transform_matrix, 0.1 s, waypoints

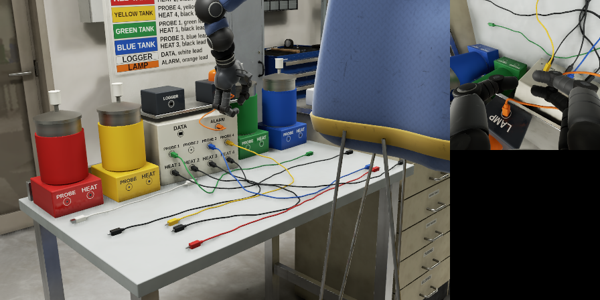R 781 -419 220, 14 -44 -88, 7 90 -44, 23, tips 0 -23 158, 15 22 160, -15 22 160. Base. Camera -270 896 575, 62 -73 -28, -77 -64 -3
matrix: -0.987 0.073 0.144 0.781 0.001 0.896 -0.444 -0.419 -0.161 -0.438 -0.884 0.220; gripper: 0.023; thumb: 0.000 -0.023 0.158; index: 0.015 0.022 0.160; middle: -0.015 0.022 0.160
base: 0.000 0.000 0.000

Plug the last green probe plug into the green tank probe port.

matrix: -0.988 0.069 0.140 0.778 0.000 0.897 -0.442 -0.430 -0.156 -0.436 -0.886 0.221; thumb: 0.000 -0.023 0.159; middle: -0.015 0.021 0.160
base: 0.000 0.000 0.001
